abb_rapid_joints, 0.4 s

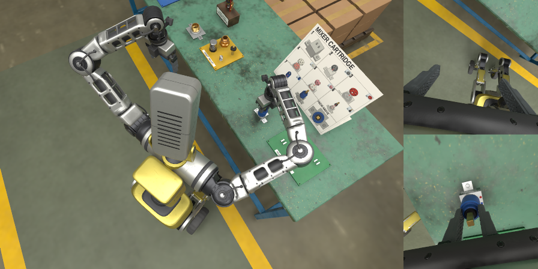R joints 112 29 -104 82 -70 90 -18, 497 -137 73, 0 0 -100, 93 -37 0, 27. L joints -3 133 42 101 -38 109 -142, 295 275 288, 0 0 -100, 0 -100 0, 110. Torso joints 233. Base. Camera -89 -230 1048, 28 23 -93, 62 -78 -1
T_ROB_R: MoveAbsJ [112.4,28.8,-104.5,82.2,-70.0,89.8,-17.5], vmax, fine, tool0;
T_ROB_R: g_MoveTo 27.5;
T_ROB_L: MoveAbsJ [-3.4,132.8,42.5,100.6,-37.7,108.6,-141.8], vmax, fine, tool0;
T_ROB_L: g_MoveTo 110.0;
Set_torso [233.2];
Set_base [0.0,0.0,0.0];

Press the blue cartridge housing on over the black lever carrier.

T_ROB_R: MoveAbsJ [112.4,28.7,-104.5,82.2,-70.1,89.7,-17.5], vmax, fine, tool0;
T_ROB_R: g_MoveTo 50.5;
Set_base [-0.1,0.0,0.0];
